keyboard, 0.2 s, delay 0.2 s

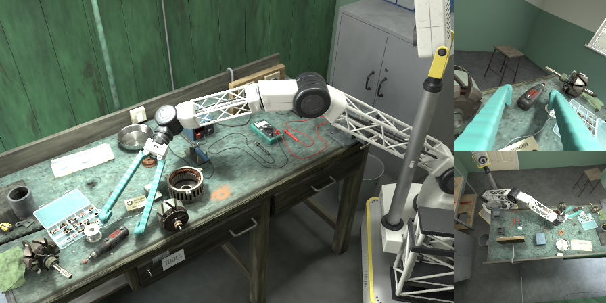R -386 1149 1022, -35 41 -84, -93 -29 25, 96. Camera 1199, -2 64 77, 100 3 0

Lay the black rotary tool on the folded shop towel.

> f2 k1 e1 l1 x37
